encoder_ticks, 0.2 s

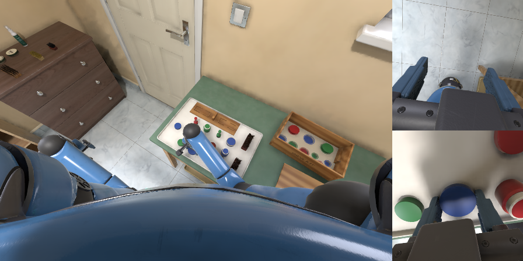R joints -39 5 95 0 -101 70, 384 30 16, 0 0 -100, -52 -86 0, 57. L joints 56 1 117 0 -101 1, 304 554 118, 16 25 -96, 84 -54 0, 94. Torso joints 671. Base. Camera 93 2 817, 46 1 -89, 3 -100 0
1604,2110,3131,2047,904,2846,57,2690,2059,3383,2046,896,2055,94,671,0,0,2048

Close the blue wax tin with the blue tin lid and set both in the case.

1604,2112,3156,2047,877,2847,47,2690,2059,3383,2046,896,2054,94,671,0,0,2048
